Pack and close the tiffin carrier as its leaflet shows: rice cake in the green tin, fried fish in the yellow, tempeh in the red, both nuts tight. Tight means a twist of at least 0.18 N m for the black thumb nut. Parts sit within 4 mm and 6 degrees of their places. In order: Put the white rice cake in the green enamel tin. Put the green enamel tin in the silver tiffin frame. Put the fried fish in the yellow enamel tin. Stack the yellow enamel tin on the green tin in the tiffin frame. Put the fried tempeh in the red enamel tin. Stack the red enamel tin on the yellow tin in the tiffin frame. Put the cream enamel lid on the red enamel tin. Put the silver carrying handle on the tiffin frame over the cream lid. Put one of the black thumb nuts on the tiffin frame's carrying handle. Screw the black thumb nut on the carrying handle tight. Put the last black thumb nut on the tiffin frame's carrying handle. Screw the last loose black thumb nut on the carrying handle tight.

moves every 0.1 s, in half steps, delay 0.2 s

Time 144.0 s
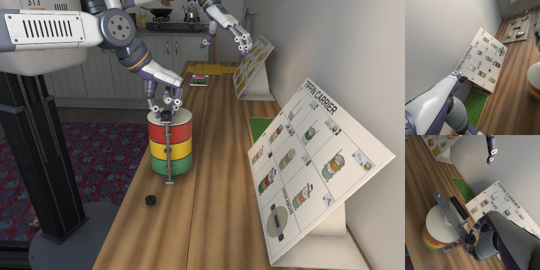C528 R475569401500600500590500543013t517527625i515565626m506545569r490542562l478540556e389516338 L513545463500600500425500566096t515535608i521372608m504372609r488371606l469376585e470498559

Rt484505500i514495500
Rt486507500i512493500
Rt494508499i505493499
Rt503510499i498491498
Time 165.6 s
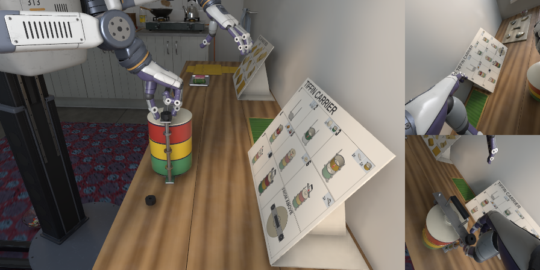C528 R475570401500600500590500543017t514524625i518568626m506545569r490542562l478540556e389516338 L513545463500600500425500566096t515535608i521372608m504372609r488371606l469376585e470498559

Rt499509499i501492499
Rt506510499i495490498
Rt508511499i494490498
Rt509507500i496494499
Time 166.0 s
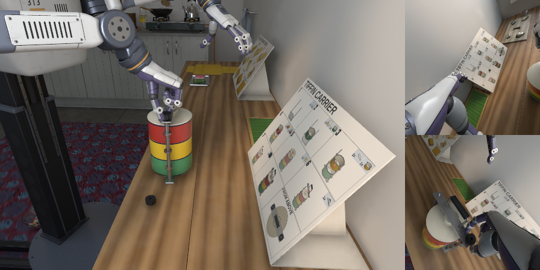C528 R475570401500600500590500543006t500532624i531559625m506545569r490542562l478540556e389516338 L513545463500600500425500566096t515535608i521372608m504372609r488371606l469376585e470498559

Ri496495498
Rt510506499i495495497
Rt511507498i494495497
Rt511507497i493495497
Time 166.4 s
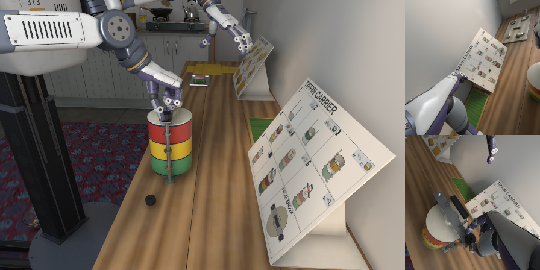C528 R475569401500600500590500543004t503532625i528557625m506545569r490542562l478540556e389516338 L513545463500600500425500566096t515535608i521372608m504372609r488371606l469376585e470498559

Rt511508497i493494497
Rt511509497i494493497
Rt510510497
hold
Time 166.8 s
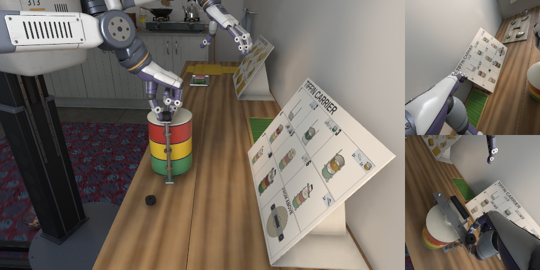C528 R475570401500600500590500543009t508529624i522561625m506545569r490542562l478540556e389516338 L513545463500600500425500566096t515535608i521372608m504372609r488371606l469376585e470498559

Rt503499500i498502500
Rt502496500i498504500
Rt501496500i499504500
Rt495498500i505502500
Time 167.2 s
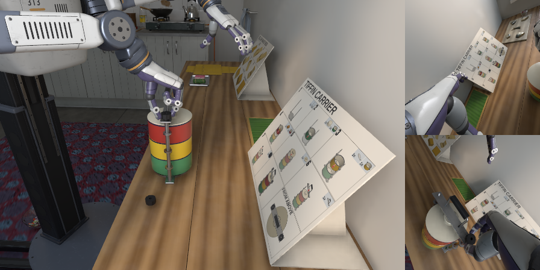C528 R475570401500600500590500543012t516527624i516564625m506545569r490542562l478540556e389516338 L513545463500600500425500566096t515535608i521372608m504372609r488371606l469376585e470498559

Rt488502500i511499500
Rt484506500i514495500
Rt488508500i511493500
Rt496508500i504492500
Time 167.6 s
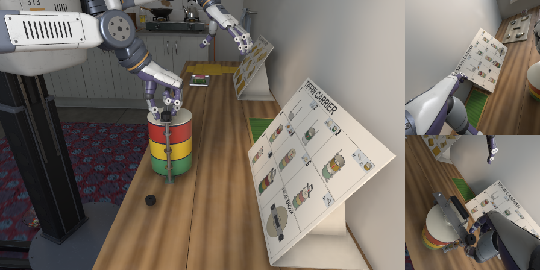C528 R475570401500600500590500543017t511525625i521567625m506545569r490542562l478540556e389516338 L513545463500600500425500566096t515535608i521372608m504372609r488371606l469376585e470498559

Rt504509499i497491498
Rt508510499i494489497
Rt509507500i495493498
Rt509506499i496494498
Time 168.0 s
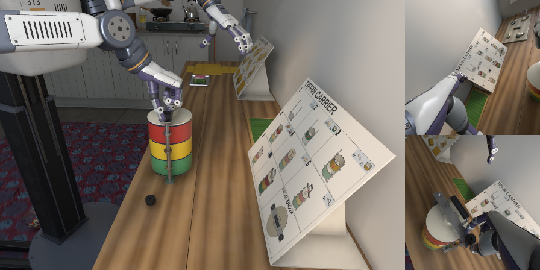C528 R475570401500600500590500543004t501533625i530558625m506545569r490542562l478540556e389516338 L513545463500600500425500566096t515535608i521372608m504372609r488371606l469376585e470498559

Rt509506499i495494498
Rt511506498i495495497
Rt512507498i494495497
Rt512508498i494494497
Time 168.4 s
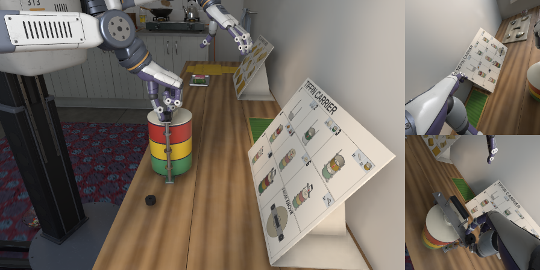C528 R475570401500600500590500543005t503532625i527558625m506545569r490542562l478540556e389516338 L513545463500600500425500566096t515535608i521372608m504372609r488371606l469376585e470498559

Rt512509498i494493498
Rt511510497i495491497
Ri497490497
Rt505500500i498500500
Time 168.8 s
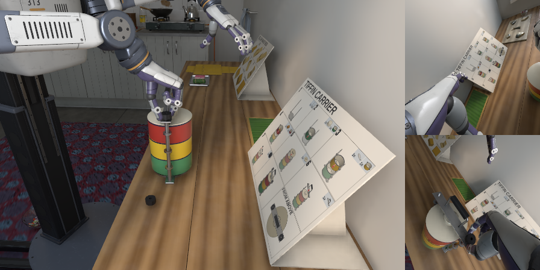C528 R475570401500600500590500543011t510528625i520563626m506545569r490542562l478540556e389516338 L513545463500600500425500566096t515535608i521372608m504372609r488371606l469376585e470498559

Rt503498500i499503500
Rt502496500i499504500
Rt497497499i502503499
Rt490500500i508500500
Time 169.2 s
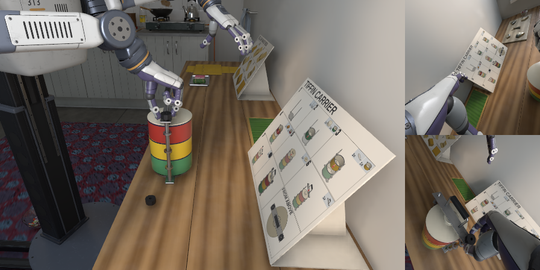C528 R475570401500600500590500543014t517526625i516565626m506545569r490542562l478540556e389516338 L513545463500600500425500566096t515535608i521372608m504372609r488371606l469376585e470498559

Rt484504500i513496500
Rt485507500i513493500
Rt493508499i507492499
Rt502509500i500491499
